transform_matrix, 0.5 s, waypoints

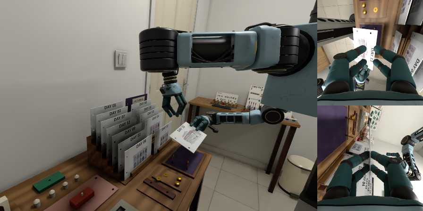R 379 107 136, -25 97 -2, -31 -7 95, 0, tips 19 -5 130, 19 5 130, -19 5 130, -19 -6 130. L 382 244 235, -27 -12 -96, 86 41 -29, 15, tips 19 15 131, 19 -16 131, -19 -16 131, -19 15 131. Base. Camera -101 684 454, 78 -56 -28, -56 -83 8
right matrix: -0.917 -0.308 -0.255 0.379 -0.247 -0.066 0.967 0.107 -0.314 0.949 -0.016 0.136; gripper: 0.000; thumb: 0.019 -0.005 0.130; index: 0.019 0.005 0.130; middle: -0.019 0.005 0.130; ring: -0.019 -0.006 0.130
left matrix: -0.426 0.865 -0.265 0.382 0.905 0.409 -0.120 0.244 0.005 -0.291 -0.957 0.235; gripper: 0.015; thumb: 0.019 0.015 0.131; index: 0.019 -0.016 0.131; middle: -0.019 -0.016 0.131; ring: -0.019 0.015 0.131
base: 0.000 0.000 0.000

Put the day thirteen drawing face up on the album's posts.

right matrix: -0.963 -0.082 -0.257 0.383 -0.266 0.121 0.956 0.100 -0.047 0.989 -0.139 0.098; thumb: 0.019 0.024 0.109; index: 0.019 -0.034 0.094; middle: -0.019 -0.034 0.094; ring: -0.019 0.034 0.093
left matrix: -0.428 0.888 0.171 0.377 0.904 0.420 0.082 0.245 0.001 0.189 -0.982 0.240; gripper: 0.011; thumb: 0.019 0.014 0.131; index: 0.019 -0.014 0.131; middle: -0.019 -0.014 0.131; ring: -0.019 0.014 0.131
